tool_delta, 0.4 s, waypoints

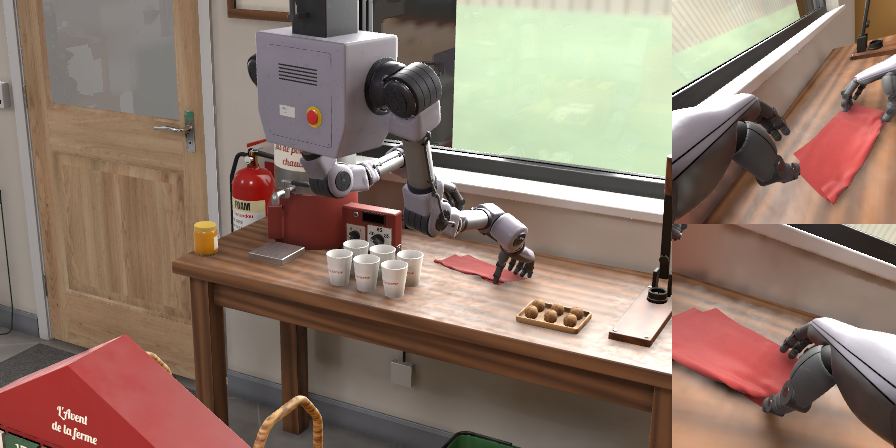R 459 1032 2622, -21 94 28, 66 -7 74, 71, tips 15 3 125, 24 90 125, 5 90 126, -15 91 122, -37 88 109. L 318 921 2791, 21 96 -18, -94 14 -31, 44, tips 15 -17 124, 23 -76 125, 5 -76 125, -13 -77 122, -34 -77 109. Base. Camera 1850, 0 32 95, 100 1 0

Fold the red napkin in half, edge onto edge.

R500490504500500500518t499486498i501506500m500507500r499507500l499507497 L500501500500500500499t500500500i500500500m500500500r500500500l500500500 B500500500
